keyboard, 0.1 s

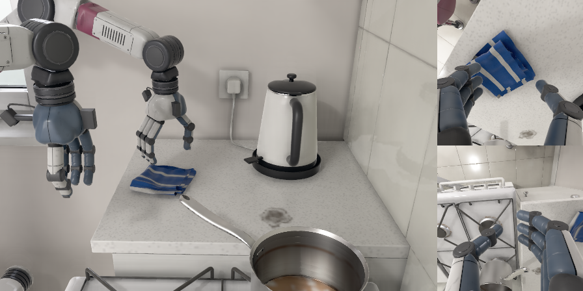R -253 354 624, 1 100 0, 2 0 100, 22, tips 0 -21 145, 23 19 146, 0 19 146, -23 19 147. L -120 428 919, 0 100 0, 81 0 59, 87, tips 0 52 145, 23 -54 147, 0 -53 147, -23 -54 147. Camera 1416, 0 41 91, 100 0 0

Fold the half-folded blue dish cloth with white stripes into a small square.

R> x1 L> a2 w2 e4 z7
